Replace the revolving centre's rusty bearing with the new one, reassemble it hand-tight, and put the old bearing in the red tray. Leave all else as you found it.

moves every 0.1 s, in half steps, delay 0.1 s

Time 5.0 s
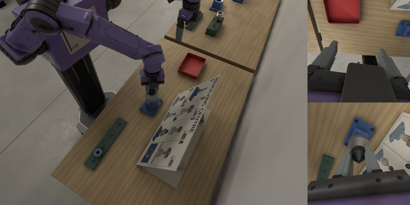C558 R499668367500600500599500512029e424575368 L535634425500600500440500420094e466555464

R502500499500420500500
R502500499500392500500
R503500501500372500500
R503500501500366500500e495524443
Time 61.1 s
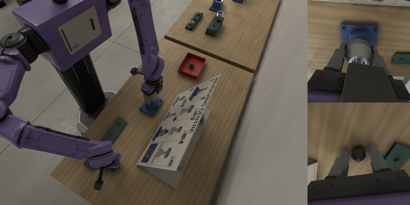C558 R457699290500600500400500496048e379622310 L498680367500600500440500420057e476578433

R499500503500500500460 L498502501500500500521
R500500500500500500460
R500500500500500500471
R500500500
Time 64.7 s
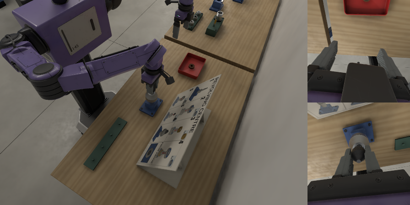C558 R499664367500600500446501416029e422607333 L536653453500600500440500420094e471555482

R497504499
R495508496
R494510497
R497508499
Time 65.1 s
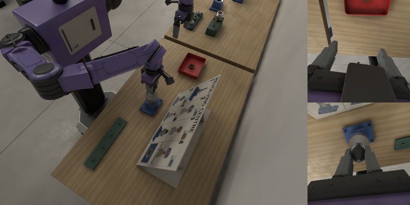C558 R498665367500600500446500416029e422607333 L536653453500600500440500420094e471555482

R498506501
hold
hold
hold
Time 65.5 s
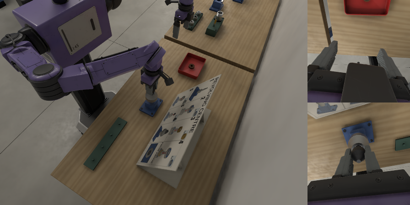C558 R498665367500600500446500416029e421607333 L536653453500600499440500420094e471555482

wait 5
R499506498
R499512498500502500500
R499512498500520500500e502506499
R499508498500542500500e501496502
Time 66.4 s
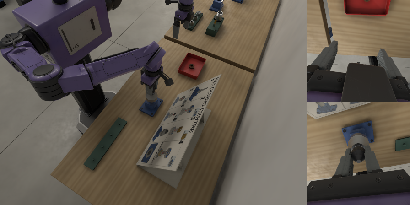C558 R498666367500600500445501416029e421608333 L536653453500600499440500420094e471555482

R499502498498578501500e499480505
R497498499498606501500e499464510
R497498499498626501500e498456513
R496498500500632500500e497454515
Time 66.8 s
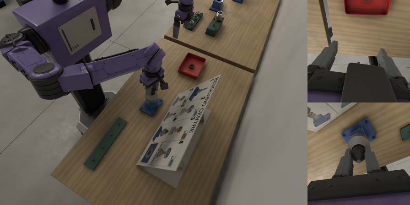C558 R498667367500600500419501441029e421606333 L536653453500600499440500420094e471555482

R496498500500634500500e498454520
R496498500500634500500e497454523
R496498500501636502500e499454526
R496498500501636502500e500454528
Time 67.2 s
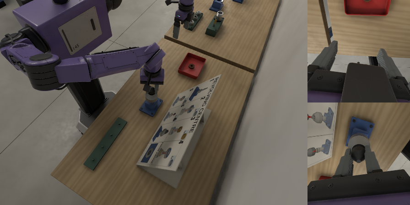C558 R498667367501600500401501513029e421599336 L536654453500600500440500420094e470555482

R496496500501636502500e501454530
R495496499501634502500e501456530
R496496498501634502500e500458532
R496496498501634502500e500458537
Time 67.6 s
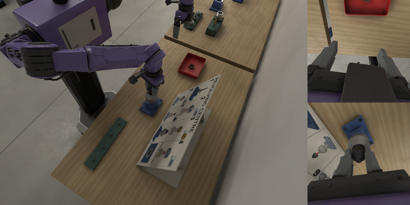C558 R499667367501600500439500579029e421591341 L536653453500600500440500420094e471555482

R495496499501636502500e500460541
R495498499501636502500e501460543
R495498499501636502500e502462545
R495498499501634502500e503464546
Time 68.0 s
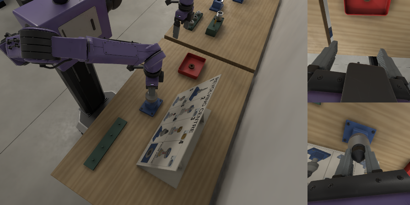C558 R499667367500600500522500598029e421583349 L536653453500600500440500420094e471555482

R496498500501634502500e504468551
R496498500501636502500e505472553
R496498500500636500500e505474553
R496498500500628500500
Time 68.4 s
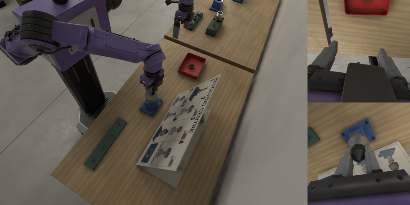C558 R499667367500600500578500562029e422579355 L536653453500600500440500420094e471555482

R496498500500592500500
R497498502500550500500
hold
hold
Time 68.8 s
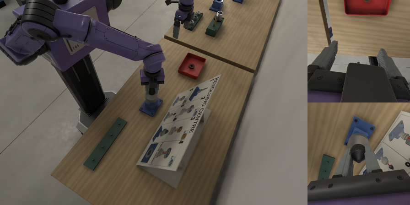C558 R499668367500600500600500508029e422576362 L536653453500600500440500420094e471555482

hold
R496498500500456500515
R496498500500410500510
R496498500500372500500e495522447
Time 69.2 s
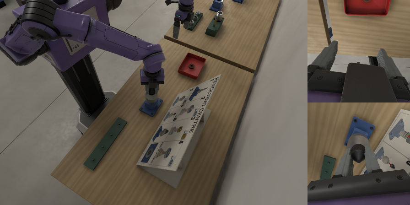C558 R498667367500600500599500517042e422576360 L536653453500600500440500420094e471555482

R498500501500362500500e496528445
R500498500500362500500e496532445
R502498499500362500500e498534448
R500498500500362500500e497536451
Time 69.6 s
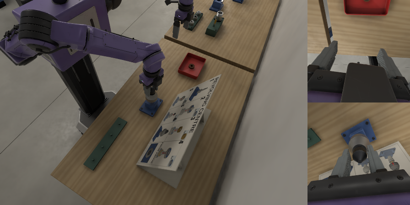C558 R498667367500600501565499576039e422580353 L536653453500600500440500420094e471555482

R500500500500360500500e499538454
R500502500499362498500e499540457
R502502499499362498500e500542459
R500502500499362498500e499544462
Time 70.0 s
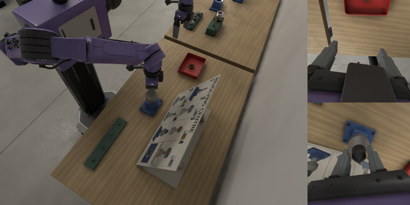C558 R498667367500600501490499599039e421586345 L536653453500600499440500420094e471555482

R500500500498362501500e499544466
R497500499498360501500e501544469
R500500500500362500500e500544472
R500500500500362500500e500544475
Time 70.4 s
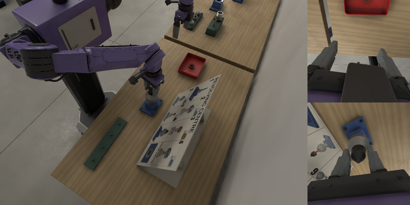C558 R498667367500600500415500553039e421595338 L536653453500600499440500420094e471554482

R500500500500362500500e500546477
R499500498499360498500e500546479
R497500499500360500500e501546481
R498500501500362500500e500546484
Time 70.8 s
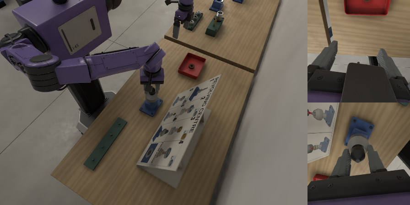C558 R498667367500600500401500486039e421601335 L536653453500600499440500420094e471555482

R499498503500362500500e504544486
R501500502500362500500e503544489
R501500502500362500500e502544492
R500502500500362500500e503546494
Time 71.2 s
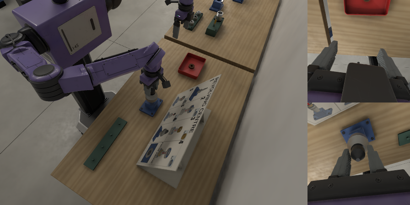C558 R498667367500600500442500419039e422609332 L536653453500600499440500420094e471554482

R500500500499376498461e501540495
R499500498500450500500e498516497
R498500501500538500500e498488501
R498502501500606500500e498466504
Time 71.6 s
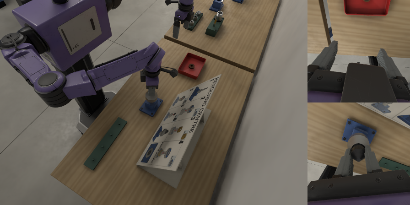C558 R498667367500600500507500400029e422615331 L536653453500600500440500420094e471555482

R498502501500634500500e496458505
R500502500500640500500e496454509
R499502498500640500500e497454511
R499502498500640500500e498454513
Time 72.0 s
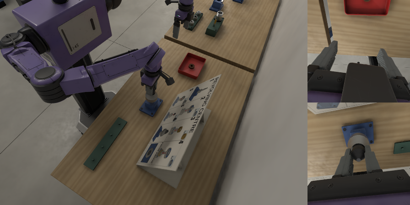C558 R498667367500600500444500417029e422609332 L536653453500600500440500420094e471555482

R498500497500640500500e496454514
R498500497500640500500e497454515
R498500497500640500500e498454520
R497500495500640500500e498454522
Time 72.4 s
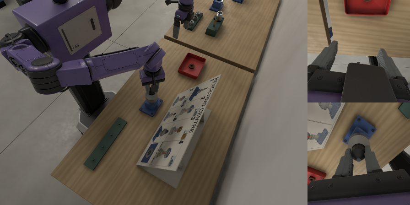C558 R498667368500600500400500493029e421600336 L536653453500600499440500420094e471555482

R497500495500640500500e498454524
R495502496500640500500e500456528
R496502498500640500500e499456531
R496502498501640502500e501456534
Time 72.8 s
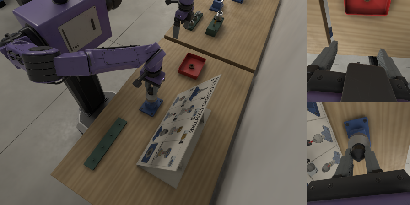C558 R499667368501600500419500559029e421594339 L536653453500600499440500420094e471555482

R495502499501640502500e502456536
R494502497501640502500e501458538
R492502498501640502500e500460541
R492502498501640502500e501462546
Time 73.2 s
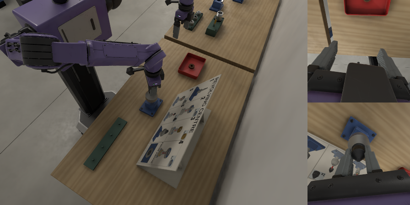C558 R499667367501600500487500599029e421587344 L536653453500600500440500420094e471554482

R491502500501640502500e503464549
R491502500501640502500e504466551
R491502500501640502500e505470553
R492502502501640502500e505472553
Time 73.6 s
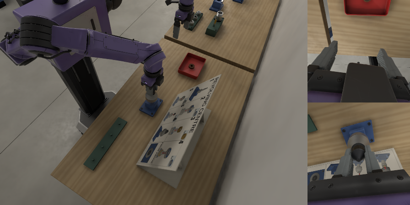C558 R499667367501600500563500578029e422580352 L536653453500600500440500420094e470555482

R492502502501632502500
R494502501501594502500
R494502501501550502500
hold
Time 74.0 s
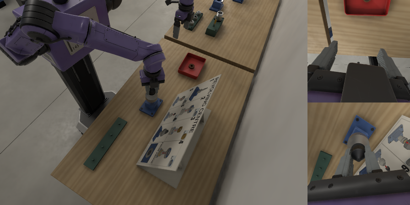C558 R499667366501600500599499514029e422576361 L536653453500600500440500420094e471555482

hold
hold
R498500501500500500500
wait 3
R500500500
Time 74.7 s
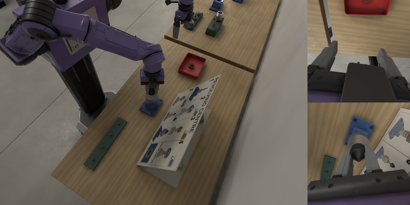C558 R499667366501600500600499506029e423576362 L536653453500600500440500420094e471555482

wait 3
R498500501500492500514
R497500502501454502510
R497500502501408502500
R498500501500372500500e495524447
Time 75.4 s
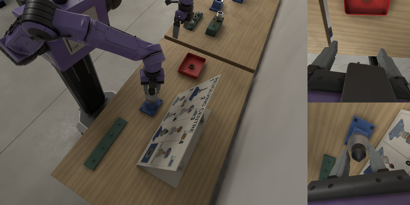C558 R499667367500600500599500512041e422576361 L536653453500600499440500420094e471555482

R500500500500360500500e495530443
R502500499500358500500e497534442
R500500500500356500500e497536446
R500500500500356500500e496536449
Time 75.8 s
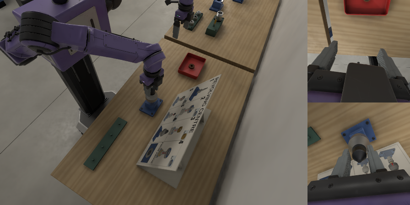C558 R498667367500600500563500577039e422581352 L536653453500600500440500420094e471555482

R498500501500356500500e497538454
R499498498500358500500e499540457
R499500498500356500500e498544460
R501500497500356500500e500546463
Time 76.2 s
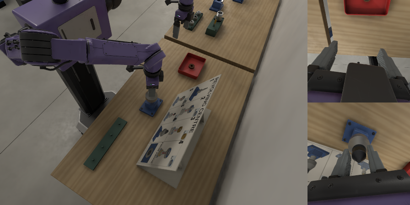C558 R498667367500600500485500599039e421587344 L536653453500600499440500420094e471555482

R502502499500356500500e499546466
R501500502500358500500e501546469
R500500500499358498500e500546472
R498500501499356498500e500546475
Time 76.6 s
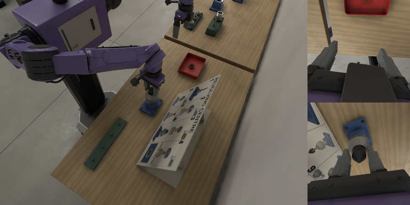C558 R498667367500600500411500546039e421597337 L536653453500600499440500420094e471554482

R499500498500356500500e499546478
R500500500500356500500e501546481
R500500500500358500500e502548483
R500500500500358500500e501548486
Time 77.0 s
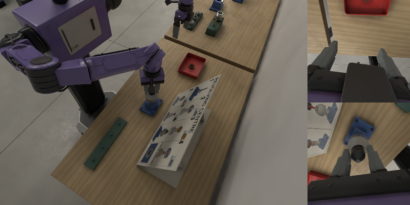C558 R498667367500600500403500475039e421602334 L536653453500600499440500420094e471555482

R499500503500356500500e502546487
R498500501500356500500e503546489
R498500501500372500461e502540492
R500502500500450500500e498516497
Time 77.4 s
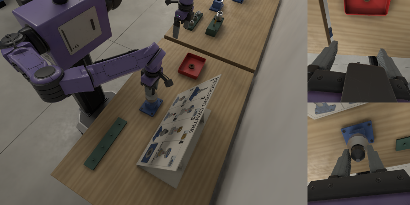C558 R498667367500600500454500411039e422610332 L536653453500600499440500420094e471555482

R500502500500540500500e499488503
R502502499500610500500e497466506
R502504499500638500500e498456508
R501504497500644500500e498454513
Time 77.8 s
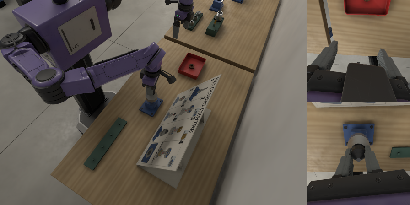C558 R498667367500600500448500415029e422609333 L536653453500600499440500420094e471555482

R501504497500646500500e497452515
R500504496500646500500e497454515
R500504496500646500500e498452517
R497504495498646501500e498452520
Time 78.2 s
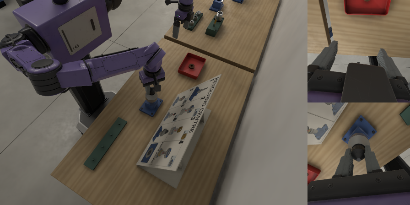C558 R498667368500600501404501471029e421603334 L536653454500600499440500420094e470555482

R497504495500646500500e497452523
R497504495501646502500e499454526
R495504496501646502500e499454531
R495504496499646503500e501454534
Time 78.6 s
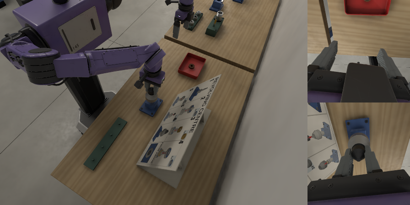C558 R499667368501600500414501552029e421595338 L536653454500600499440500420094e471555482

R495504496499646503500e503456537
R494504497499646503500e502456540
R495504499501646502500e502458545
R495504499501646502500e503462546
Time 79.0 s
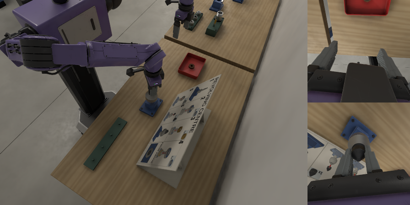C558 R499667367501600500481500598029e421588344 L536653453500600499440500420094e471555482

R496504498501646502500e505464550
R495504499501646502500e505466550
R495504499501646502500e505468553
R495504499501646502500e504470555
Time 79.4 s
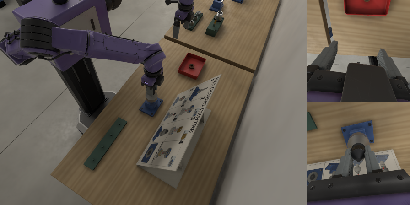C558 R499667367501600500560500580029e422581352 L536653453500600500440500420094e471555482

R496504500501638502500e504474555
R496504500500600500500
R496504500500554500500
hold
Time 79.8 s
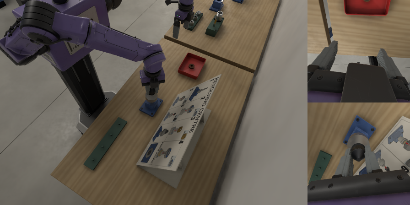C558 R499667366500600500599500515029e423577360 L536653453500600500440500420094e471555482

hold
hold
R500500500500500500500
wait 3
R498502501500456500515
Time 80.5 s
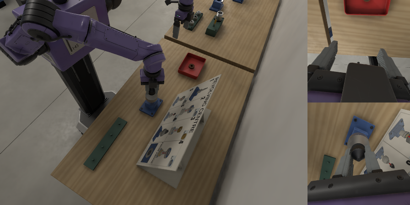C558 R499667366500600500600500507029e423576361 L536653453500600500440500420094e471555482

R498502501500412500510
R498502501500374500500e496524449
R502500499500364500500e498530444
R502500499500362500500e498534444
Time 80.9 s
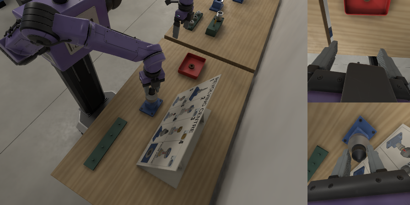C558 R499668367500600500590500544039e422578357 L536653453500600499440500420094e471555482

R502500499500362500500e499536450
R500500500500362500500e498538453
R500500500500360500500e498540455
R500500500500360500500e499540457
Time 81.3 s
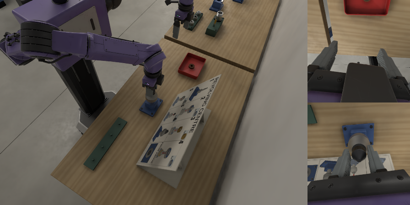C558 R499668367500600500530500595039e422584348 L536653453500600499440500420094e471555482

R500502500500360500500e499542462
R500502500500362500500e498542464
R500502500499362498500e500544468
R500498500499362498500e498542469
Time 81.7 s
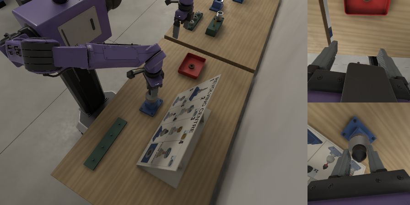C558 R499668367500600500451500587039e422591341 L536653453500600500440500420094e471555482

R498498501499362498500e499544473
R497498499500362500500e500544475
R497500499500362500500e500544477
R500500500500360500500e502544480
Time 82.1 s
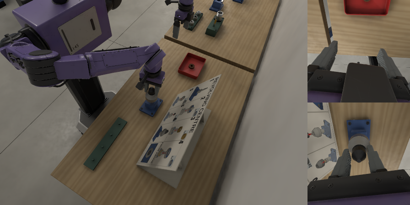C558 R498668367500600500401500516039e421600335 L536653453500600500440500420094e470555482

R500500500500360500500e503544485
R503500501500360500500e504546486
R503500501499362498500e503546489
R501500502499362498500e503544489
